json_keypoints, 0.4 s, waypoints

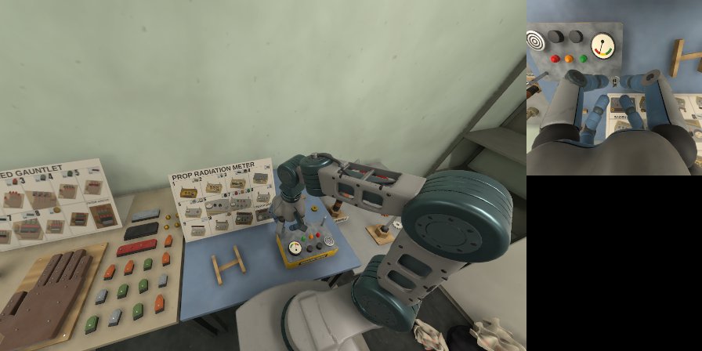R 341 -25 161, 3 0 -100, 69 72 2, 34, tips 0 -26 158, 26 0 157, 0 27 157, -26 0 157. Base. Camera 20 142 724, 71 -19 -68, -25 -97 0
{"arm": {"points": [338.0, -25.8, 280.5, 322.5, -44.9, 160.0, 359.8, -6.1, 161.1], "thumb": [0.0, -26.3, 157.5], "index": [25.9, 0.0, 157.2], "middle": [0.0, 26.6, 157.4], "ring": [-26.0, 0.0, 157.4]}, "base": [0.0, 0.0, 0.000]}

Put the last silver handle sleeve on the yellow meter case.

{"arm": {"points": [338.4, -25.7, 286.5, 322.6, -44.8, 166.1, 359.7, -6.2, 167.0], "thumb": [0.0, -26.8, 157.2], "index": [26.9, 0.0, 157.5], "middle": [0.0, 26.5, 156.6], "ring": [-26.1, 0.0, 157.4]}, "base": [0.1, 0.1, 0.000]}
